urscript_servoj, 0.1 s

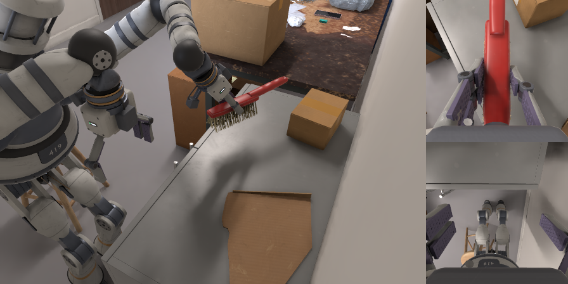R joints 150 14 89 79 122 104 -112, 405 -34 197, 0 0 -100, 0 -100 0, 120. L joints 158 39 58 100 -91 -98 112, 487 312 131, 26 51 -82, 89 -46 -1, 35. Torso joints 359. Camera 769 -327 646, -35 64 -69, 88 47 -1
servoj([2.6229, 0.2483, 1.5566, 1.3741, 2.1341, 1.8091, -1.9506]) # right
rq_move(0) # right
servoj([2.7586, 0.6827, 1.0193, 1.7539, -1.5860, -1.7018, 1.9620]) # left
rq_move(180) # left
set_torso([0.359])

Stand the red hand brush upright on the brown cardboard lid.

servoj([2.6228, 0.2490, 1.5569, 1.3750, 2.1341, 1.8083, -1.9504]) # right
servoj([2.7612, 0.6525, 1.0440, 1.7931, -1.5862, -1.6506, 1.9085]) # left
rq_move(200) # left
